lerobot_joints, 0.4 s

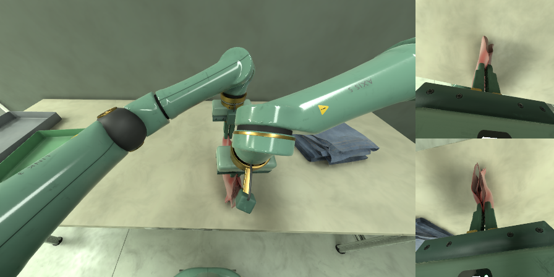R joints 124 25 -105 135 -119 91 -100, 369 -74 977, 26 1 -97, -3 100 0, 4. L joints 91 -7 -68 65 125 -137 -59, 515 -69 977, -3 0 -100, 3 -100 0, 4. Torso joints 271. Base. Head 0 46. Camera 175 0 1307, 70 0 -72, 0 -100 0
{"right_j1.pos": 124.0, "right_j2.pos": 25.4, "right_j3.pos": -104.9, "right_j4.pos": 134.8, "right_j5.pos": -119.4, "right_j6.pos": 90.8, "right_j7.pos": -99.9, "right_grip.pos": 3, "left_j1.pos": 91.3, "left_j2.pos": -6.8, "left_j3.pos": -67.9, "left_j4.pos": 65.2, "left_j5.pos": 125.1, "left_j6.pos": -137.0, "left_j7.pos": -58.8, "left_grip.pos": 4, "t1.pos": 270.7, "forward.pos": 0.0, "left.pos": 0.0, "turn_left.pos": 0.0, "pan.pos": 0.0, "tilt.pos": 45.7}

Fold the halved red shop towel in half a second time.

{"right_j1.pos": 124.9, "right_j2.pos": 26.0, "right_j3.pos": -104.3, "right_j4.pos": 135.0, "right_j5.pos": -118.2, "right_j6.pos": 91.1, "right_j7.pos": -100.7, "right_grip.pos": 2, "left_j1.pos": 92.1, "left_j2.pos": -7.2, "left_j3.pos": -68.0, "left_j4.pos": 64.7, "left_j5.pos": 125.9, "left_j6.pos": -137.2, "left_j7.pos": -58.4, "left_grip.pos": 6, "t1.pos": 270.7, "forward.pos": -0.2, "left.pos": 0.0, "turn_left.pos": 0.0, "pan.pos": 0.0, "tilt.pos": 45.8}
